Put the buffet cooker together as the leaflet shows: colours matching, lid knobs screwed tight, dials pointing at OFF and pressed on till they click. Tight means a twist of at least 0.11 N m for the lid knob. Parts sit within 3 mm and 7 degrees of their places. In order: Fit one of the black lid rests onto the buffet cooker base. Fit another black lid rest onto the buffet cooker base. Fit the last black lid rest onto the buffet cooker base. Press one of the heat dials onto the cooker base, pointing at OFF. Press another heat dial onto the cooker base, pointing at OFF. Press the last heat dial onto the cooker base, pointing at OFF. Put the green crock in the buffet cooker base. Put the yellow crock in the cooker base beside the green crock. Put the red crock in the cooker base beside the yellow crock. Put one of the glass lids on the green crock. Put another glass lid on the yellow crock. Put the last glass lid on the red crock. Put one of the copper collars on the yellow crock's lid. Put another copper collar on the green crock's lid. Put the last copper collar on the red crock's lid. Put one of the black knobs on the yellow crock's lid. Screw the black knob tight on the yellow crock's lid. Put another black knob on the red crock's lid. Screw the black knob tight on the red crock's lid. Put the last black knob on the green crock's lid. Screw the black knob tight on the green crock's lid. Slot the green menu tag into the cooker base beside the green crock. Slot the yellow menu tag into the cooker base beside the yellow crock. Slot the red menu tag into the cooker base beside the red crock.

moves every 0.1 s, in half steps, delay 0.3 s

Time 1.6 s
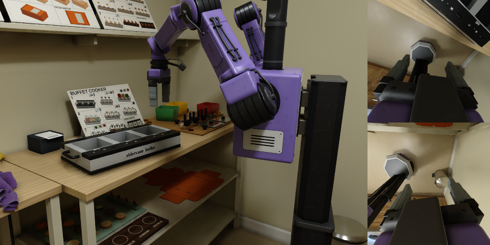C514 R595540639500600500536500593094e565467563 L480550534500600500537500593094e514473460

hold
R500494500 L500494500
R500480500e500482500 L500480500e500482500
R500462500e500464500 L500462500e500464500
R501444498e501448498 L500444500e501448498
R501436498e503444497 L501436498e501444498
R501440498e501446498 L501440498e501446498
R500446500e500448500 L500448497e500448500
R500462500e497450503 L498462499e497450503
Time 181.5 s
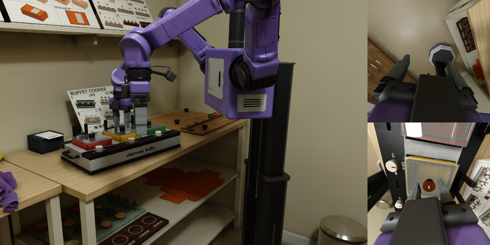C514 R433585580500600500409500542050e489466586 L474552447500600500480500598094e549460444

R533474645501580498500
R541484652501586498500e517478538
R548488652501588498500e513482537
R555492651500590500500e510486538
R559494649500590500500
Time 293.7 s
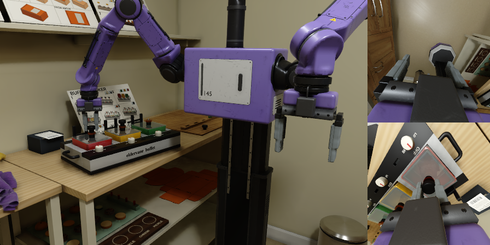C514 R407582552500600500400500500032e454462529 L567552398500600500416500554094e621460450

R500500500501646498500e504526456
R500500500500646500500
R499500502500648500500e504526461
R499500502500648500500
R499500502500646500500
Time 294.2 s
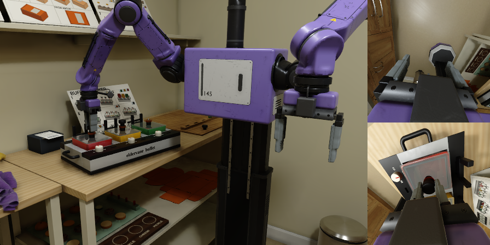C514 R407582552500600500451500587032e455467519 L567552398500600500416500554094e621460450

R500500500501646498500e502520473
R502500501501640498500
R502500501501614498500
R502500501501584498500e503512484
R502500501501560498500
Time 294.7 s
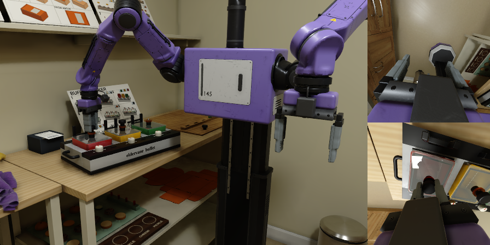C514 R407582552500600500552500585032e456471513 L567552398500600500416500554094e621460450

R502500501501550498500
R502500501501546498500
R502500501501546498500
R502500501501546498500
R502500501501546498500e501508490
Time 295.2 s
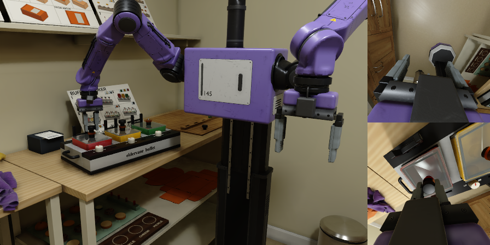C514 R407582552500600499590500544032e456473511 L567552398500600500416500554094e621460450

R502500501501546498500
R502500501501546498500
R502500501501546498500
R502500501501546498500
R502500501501546498500e502508491
